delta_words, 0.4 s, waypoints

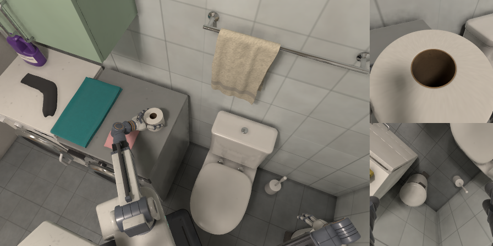R 480 1132 45, 0 100 0, -38 0 92, 126, tips 0 -75 146, 12 74 147, -12 74 147. L -210 1301 664, 68 50 53, 62 0 -79, 97, tips 0 59 148, 12 -55 150, -12 -55 147. Camera 2214, -3 90 44, 100 3 0

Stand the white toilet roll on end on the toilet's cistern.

R right 0 L left 1 away 1 tipaway 0 close 21t500482499i500506499m500527498
